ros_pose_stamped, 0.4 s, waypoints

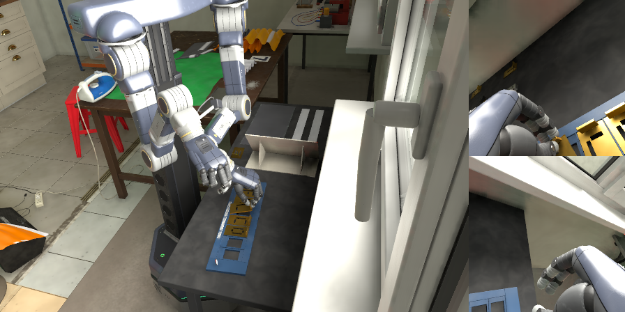R 439 -245 967, 4 -1 -100, 99 -14 4, 20, tips 15 29 124, 23 65 125, 7 65 125, -10 40 66, -22 39 60. L 393 -82 765, 4 8 -100, -81 -59 -8, 0, tips 15 -40 125, 23 -55 125, 7 -54 125, -10 -42 56, -22 -41 51. Base. Camera 1010 -740 1579, -58 57 -57, 73 67 -7
right_pose: {position: {x: 0.4389, y: -0.2454, z: 0.9667}, orientation: {x: 0.755, y: 0.656, z: 0.014, w: 0.017}}
right_gripper: {position: 0.0203}
right_thumb: {thumb_x: 0.0152, thumb_y: 0.0293, thumb_z: 0.1239}
right_index: {index_x: 0.0234, index_y: 0.0645, index_z: 0.1253}
right_middle: {middle_x: 0.0066, middle_y: 0.0647, middle_z: 0.1250}
right_ring: {ring_x: -0.0097, ring_y: 0.0403, ring_z: 0.0658}
right_little: {little_x: -0.0217, little_y: 0.0387, little_z: 0.0597}
left_pose: {position: {x: 0.3928, y: -0.0819, z: 0.7645}, orientation: {x: -0.891, y: 0.453, z: 0.002, w: 0.044}}
left_gripper: {position: 0.0000}
left_thumb: {thumb_x: 0.0151, thumb_y: -0.0401, thumb_z: 0.1246}
left_index: {index_x: 0.0234, index_y: -0.0549, index_z: 0.1252}
left_middle: {middle_x: 0.0065, middle_y: -0.0537, middle_z: 0.1255}
left_ring: {ring_x: -0.0104, ring_y: -0.0421, ring_z: 0.0560}
left_little: {little_x: -0.0219, little_y: -0.0413, little_z: 0.0509}
base: {forward: 0.0000, left: 0.0000, turn_left: 0.000}

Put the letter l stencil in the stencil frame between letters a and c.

right_pose: {position: {x: 0.4384, y: -0.2445, z: 0.9664}, orientation: {x: 0.755, y: 0.655, z: 0.014, w: 0.017}}
right_gripper: {position: 0.0205}
right_thumb: {thumb_x: 0.0152, thumb_y: 0.0287, thumb_z: 0.1239}
right_index: {index_x: 0.0232, index_y: 0.0651, index_z: 0.1254}
right_ring: {ring_x: -0.0097, ring_y: 0.0404, ring_z: 0.0654}
right_little: {little_x: -0.0215, little_y: 0.0386, little_z: 0.0597}
left_pose: {position: {x: 0.3936, y: -0.0798, z: 0.7639}, orientation: {x: -0.890, y: 0.453, z: 0.002, w: 0.044}}
left_thumb: {thumb_x: 0.0167, thumb_y: -0.0559, thumb_z: 0.1195}
left_index: {index_x: 0.0219, index_y: -0.0478, index_z: 0.1223}
left_middle: {middle_x: 0.0061, middle_y: -0.0463, middle_z: 0.1224}
left_ring: {ring_x: -0.0107, ring_y: -0.0423, ring_z: 0.0559}
left_little: {little_x: -0.0214, little_y: -0.0413, little_z: 0.0508}
base: {forward: -0.0002, left: -0.0001, turn_left: 0.000}
